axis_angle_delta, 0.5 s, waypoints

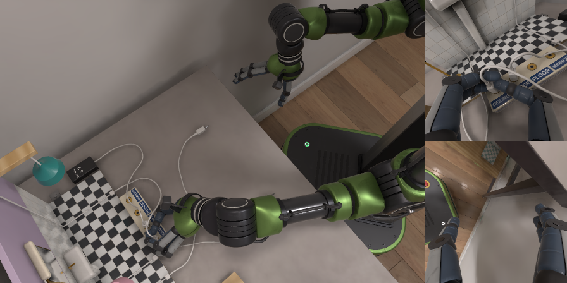R 374 -61 737, 43 18 -88, 90 -14 41, 126, tips 0 -75 146, 12 74 147, -12 74 147. L 559 403 817, 73 47 -49, 29 -87 -40, 0, tips 0 4 127, 12 -2 128, -12 -16 131. Camera 379 499 1684, 9 -37 -92, -98 -20 -2

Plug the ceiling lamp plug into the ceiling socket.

right position: 0.0 0.0 0.0
left position: -0.1 -0.1 -1.1; rotation: -0.80 0.59 0.06 0.4; thumb: 0.0 -0.8 -0.6; index: 0.0 0.4 -0.2; middle: 0.0 1.2 -0.5
